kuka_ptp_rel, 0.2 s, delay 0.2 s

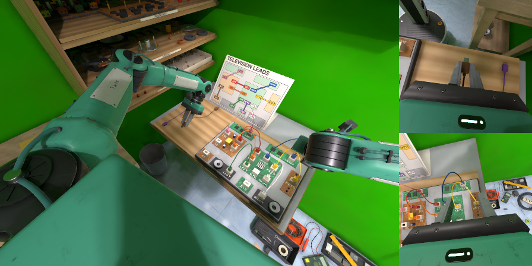R joints 99 32 -110 124 48 -85 -70, 565 -116 250, 63 -12 -77, -19 -98 0, 55. L joints 87 38 -123 62 113 -98 9, 572 415 98, -64 11 -76, 17 98 0, 17. Torso joints 756. Base. Head 32 50. Camera 122 42 703, 54 34 -77, 53 -85 0

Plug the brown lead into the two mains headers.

R: PTP_REL {A1 -0.04, A2 0.01, A3 -0.04, A4 -0.02, A5 -0.06, A6 0.04, A7 0.01}
L: PTP_REL {A1 1.82, A2 -0.63, A3 2.90, A4 -1.41, A5 -2.22, A6 4.33, A7 -0.06}
L: GRIP(0.5)
